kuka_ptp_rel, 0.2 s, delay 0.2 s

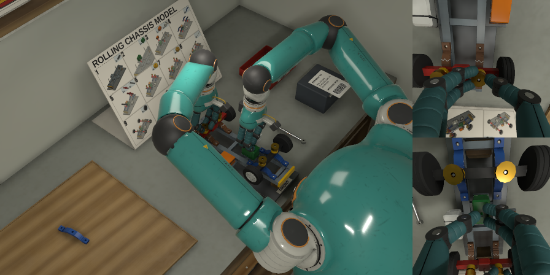R joints 117 53 -70 119 103 -91 -3, 390 -52 110, 1 1 -100, -8 100 1, 3, tips 0 -10 145, 12 10 147, -12 10 147. L joints 134 37 -98 79 -63 79 158, 526 -8 114, -1 0 -100, -7 100 0, 10, tips 0 13 144, 12 -12 146, -12 -16 147. Torso joints 408. Base. Camera -257 808 1315, 46 -49 -74, -73 -68 -1

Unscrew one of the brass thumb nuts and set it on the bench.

R: PTP_REL {A1 0.83, A2 0.24, A3 0.45, A4 0.16, A5 0.56, A6 -0.44, A7 0.23}
R: GRIP(26.6)
L: PTP_REL {A1 3.02, A2 0.12, A3 -3.05, A4 0.48, A5 2.76, A6 -1.54, A7 6.28}
L: GRIP(0.0)
SET_torso({t1 -3.8})
